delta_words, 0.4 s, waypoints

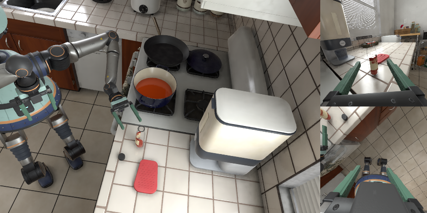R -349 718 487, 0 100 0, -78 0 -62, 80. L -21 886 575, 54 6 -84, -84 2 -54, 80. Camera 981, 10 79 61, 99 -13 0

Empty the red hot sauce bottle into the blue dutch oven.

R right 0 L right 4 down 3 near 3 tipnear 1 ccw 1 tipleft 1
